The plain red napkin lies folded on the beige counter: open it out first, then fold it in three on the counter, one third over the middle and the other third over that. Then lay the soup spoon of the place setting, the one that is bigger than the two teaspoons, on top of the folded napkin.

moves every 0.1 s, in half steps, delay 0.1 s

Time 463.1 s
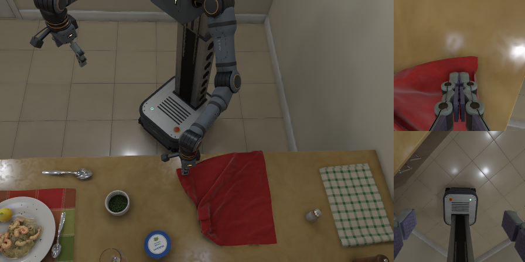C563 R414721428500600500425500566106e436692502 L514817365497599487480512597000e553768445

L501500504
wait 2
L500498502
L500500502
hold
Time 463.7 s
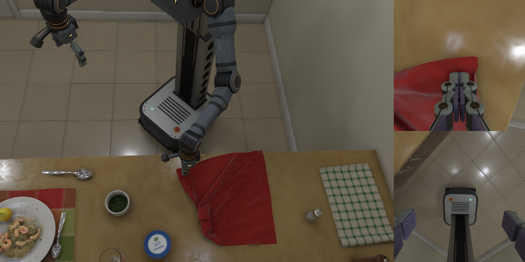C563 R414721428500600500425500566106e436692502 L514818365497599487480512597000e553768445

hold
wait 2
L499498504
L499500504
hold
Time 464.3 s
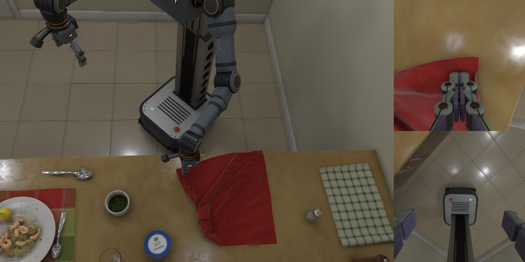C563 R414721428500600500425500566106e436692502 L514818365497599487480512597000e553768445

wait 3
L501498504
L501500504
hold
hold
L501500504
L501502504
L500502508
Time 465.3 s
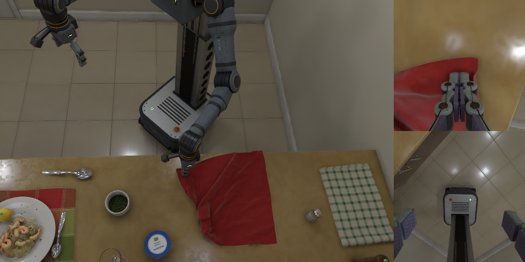C563 R414721428500600500425500566106e436692502 L514819365497599487480512597000e553768445

L498502513
L496500519
L492500524
L490500531
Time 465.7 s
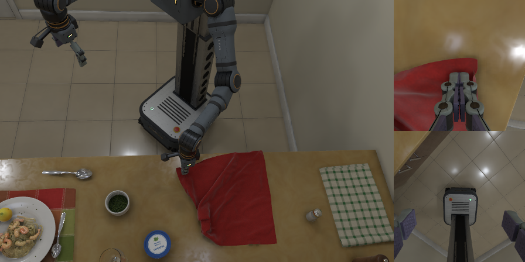C563 R414721428500600500425500566106e436692502 L513819366497599487480512597000e553769446

L488500535
L487500539
L488502541
L488502541
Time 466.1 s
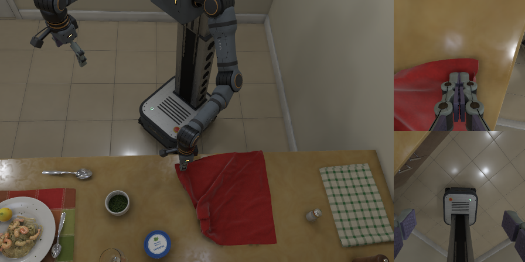C563 R414721428500600500425500566106e436692502 L512819371497599487480512597000e555770448

L488502541
L485500540
L485500540
L487500537
